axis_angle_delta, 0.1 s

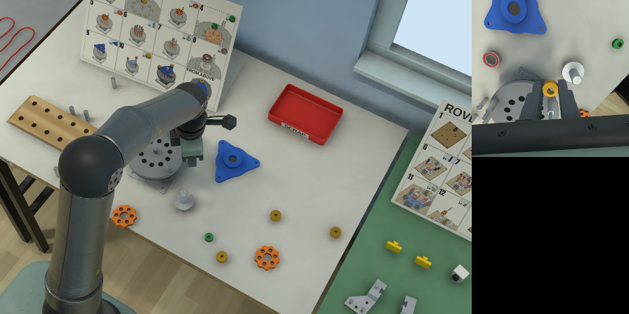R 483 11 960, 0 0 -100, -79 -61 0, 20. Base. Camera -184 -446 2303, 46 24 -86, 51 -86 3

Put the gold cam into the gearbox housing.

position: -0.4 5.0 1.6; rotation: 0.00 0.00 -1.00 24.0; gripper: 0.0
base: 0.0 0.0 0.0
